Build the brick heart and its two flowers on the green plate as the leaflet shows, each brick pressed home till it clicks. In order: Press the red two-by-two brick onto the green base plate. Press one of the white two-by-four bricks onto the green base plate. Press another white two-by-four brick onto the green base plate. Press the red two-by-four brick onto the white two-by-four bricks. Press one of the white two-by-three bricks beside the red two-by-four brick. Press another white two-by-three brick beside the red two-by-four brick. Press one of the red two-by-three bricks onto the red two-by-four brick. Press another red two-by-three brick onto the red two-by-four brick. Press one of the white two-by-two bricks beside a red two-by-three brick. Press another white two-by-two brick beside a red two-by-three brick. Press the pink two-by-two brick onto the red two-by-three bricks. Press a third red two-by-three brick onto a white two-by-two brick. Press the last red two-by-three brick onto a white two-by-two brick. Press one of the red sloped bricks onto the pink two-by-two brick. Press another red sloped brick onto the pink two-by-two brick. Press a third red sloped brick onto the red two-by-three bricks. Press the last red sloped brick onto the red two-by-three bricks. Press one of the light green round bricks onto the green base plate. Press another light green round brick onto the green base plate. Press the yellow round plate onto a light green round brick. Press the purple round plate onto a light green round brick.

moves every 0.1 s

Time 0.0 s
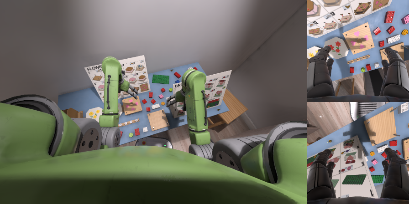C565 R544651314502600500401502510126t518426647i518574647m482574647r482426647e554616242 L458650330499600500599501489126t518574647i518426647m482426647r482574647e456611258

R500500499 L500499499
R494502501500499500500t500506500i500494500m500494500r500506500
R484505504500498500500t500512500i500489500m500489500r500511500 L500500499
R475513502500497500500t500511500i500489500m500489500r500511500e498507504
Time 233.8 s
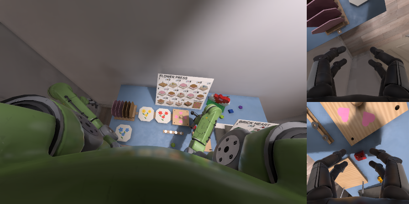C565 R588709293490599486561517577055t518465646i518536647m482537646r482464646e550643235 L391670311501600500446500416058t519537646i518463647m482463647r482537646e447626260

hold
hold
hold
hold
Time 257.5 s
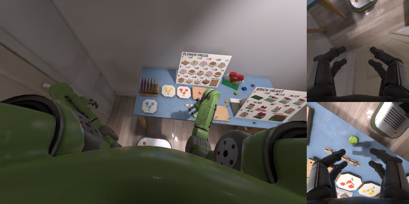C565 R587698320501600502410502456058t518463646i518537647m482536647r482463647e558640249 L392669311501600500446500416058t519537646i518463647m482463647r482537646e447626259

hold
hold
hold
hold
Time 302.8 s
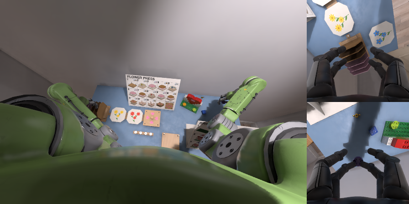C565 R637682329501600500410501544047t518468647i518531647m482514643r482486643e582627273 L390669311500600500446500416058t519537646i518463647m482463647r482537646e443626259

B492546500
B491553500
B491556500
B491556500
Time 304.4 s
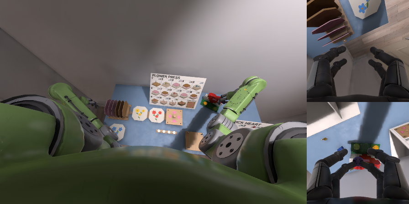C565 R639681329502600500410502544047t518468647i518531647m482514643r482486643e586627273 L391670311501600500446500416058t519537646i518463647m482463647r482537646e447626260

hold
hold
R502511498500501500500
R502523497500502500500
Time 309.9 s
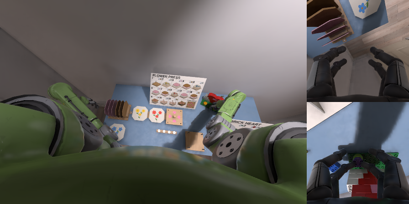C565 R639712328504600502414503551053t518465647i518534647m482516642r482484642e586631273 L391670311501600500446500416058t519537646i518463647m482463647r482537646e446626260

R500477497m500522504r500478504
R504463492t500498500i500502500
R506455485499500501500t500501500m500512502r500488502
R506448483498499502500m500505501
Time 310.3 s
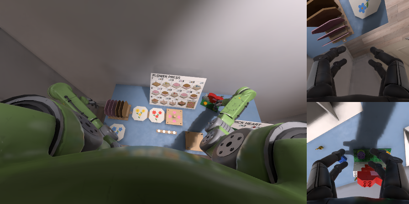C565 R641696324504600501414503551059t518462647i518538647m482535646r482464646e585631270 L391669311501600500446500416058t519537646i518463647m482463647r482537646e446626260

R505445484497500503500
R504450488
R505458492498500502500
R506469493r500499501
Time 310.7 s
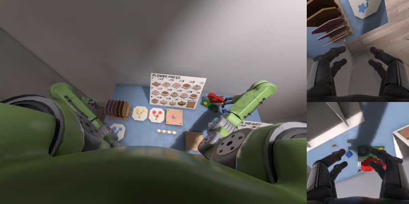C565 R643676320501600499414502551059t518463647i518538647m482537646r482464646e587627269 L391670311501600500446500416058t519537646i518463647m482463647r482537646e446626260

R505480493
R502490495
hold
R500499499
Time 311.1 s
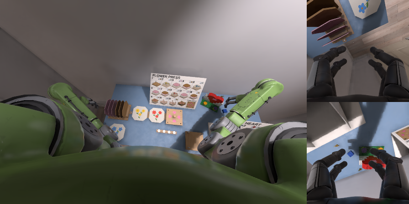C565 R644672318501600498414502551059t518463647i518538647m482537646r482463647e588625269 L391670311501600500446500416058t519537646i518463647m482463647r482537646e446626260

hold
hold
hold
hold
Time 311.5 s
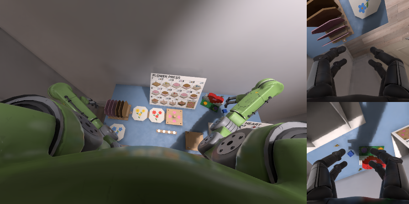C565 R644672318501600498414502551059t518463647i518538647m482537646r482463647e588625269 L391670311501600500446500416058t519537646i518463647m482463647r482537646e446626260

hold
hold
hold
hold
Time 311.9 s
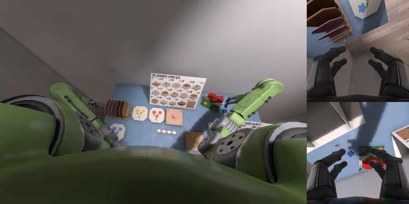C565 R644672318501600498414502551059t518463647i518538647m482537646r482463647e588625269 L391670311501600500446500416058t519537646i518463647m482463647r482537646e446626260

done
